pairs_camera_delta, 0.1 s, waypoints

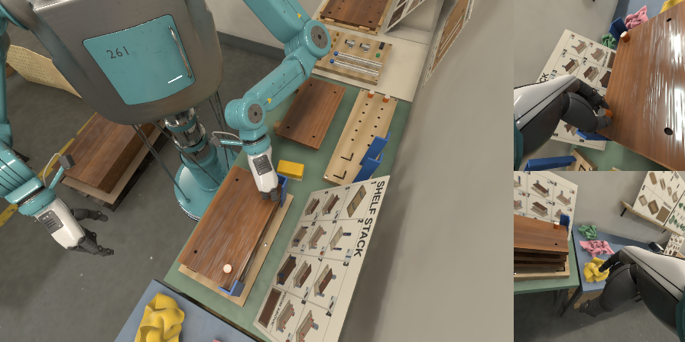R -354 149 608, 30 36 88, 42 78 -46, 50, tips 15 2 124, 15 91 126, 6 43 74. L 27 50 689, 15 41 90, -36 -83 44, 12, tips 15 -31 124, 25 -58 126, 6 -59 125. Base. Camera 808, -6 -45 -89

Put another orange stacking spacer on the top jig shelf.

R: position x=+0 y=+0 z=+0 grip=-1 thumb thumb_x=+0 thumb_y=+0 thumb_z=+0 index index_x=+1 index_y=+0 index_z=-1 middle middle_x=+0 middle_y=+0 middle_z=+0 | L: position x=+1 y=+1 z=+4 rotation rx=+0.4 ry=+0.2 rz=-0.5 grip=-12 thumb thumb_x=+1 thumb_y=-8 thumb_z=-2 index index_x=-2 index_y=+7 index_z=-3 middle middle_x=+0 middle_y=+3 middle_z=-1 | base forward=+0 left=+0 turn_left=+0.0
